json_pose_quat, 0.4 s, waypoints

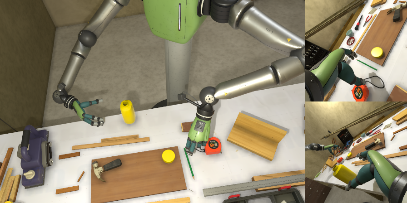R 530 -138 114, -62 76 -21, 78 63 0, 96, tips 15 -13 123, 21 105 124, 4 106 125, -12 107 122, -28 104 102. L 472 315 127, 0 0 -100, -99 -13 0, 81, tips 15 2 125, 23 -95 126, 7 -95 126, -10 -40 66, -22 -39 59. Camera 879 439 1019, -46 -35 -82, -51 86 -7
{"right": {"position": [0.530, -0.138, 0.114], "rotation": [0.568, -0.334, -0.701, -0.271], "gripper": 0.096, "thumb": [0.015, -0.013, 0.123], "index": [0.021, 0.105, 0.124], "middle": [0.004, 0.106, 0.125], "ring": [-0.012, 0.107, 0.122], "little": [-0.028, 0.104, 0.102]}, "left": {"position": [0.472, 0.315, 0.127], "rotation": [0.000, 0.753, -0.659, -0.001], "gripper": 0.081, "thumb": [0.015, 0.002, 0.125], "index": [0.023, -0.095, 0.126], "middle": [0.007, -0.095, 0.126], "ring": [-0.010, -0.040, 0.066], "little": [-0.022, -0.039, 0.059]}}

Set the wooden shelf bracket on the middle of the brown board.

{"right": {"position": [0.540, -0.151, 0.125], "rotation": [0.569, -0.333, -0.702, -0.270], "ring": [-0.012, 0.107, 0.121]}, "left": {"position": [0.423, 0.366, 0.150], "rotation": [-0.001, 0.742, -0.670, 0.000]}}
